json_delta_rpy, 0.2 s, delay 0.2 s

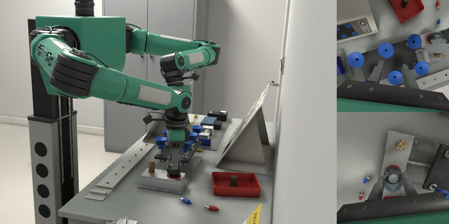R 520 -197 93, -1 0 -100, -47 88 0, 42. L 464 6 185, 26 -15 -95, -36 -93 5, 44. Base. Camera 936 -1284 575, -36 90 -26, 92 38 3

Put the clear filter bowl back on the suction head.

{"right": {"position": {"x": 2.4, "y": 1.1, "z": -3.1}, "grip": 0.29}}
